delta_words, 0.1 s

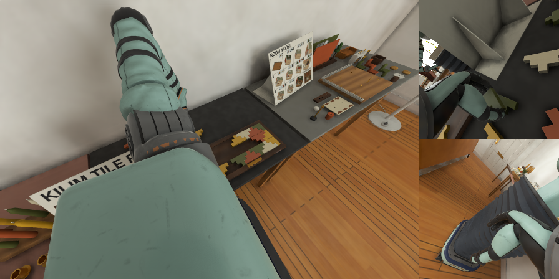R 308 569 -191, 0 100 0, -98 0 -20, 65, tips 13 1 105, 18 78 105, 3 78 105. L -160 570 418, -1 100 0, -15 0 99, 47, tips 14 -8 105, 18 -68 105, 4 -68 105. Base. Head 66 54. Camera 634, -4 82 57, 100 5 0

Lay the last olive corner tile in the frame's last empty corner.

R right 0 tipaway 0 close 1t500500500i500500500m500500500 L right 38 near 13 cw 18 close 15t502466491i499521495m500514496
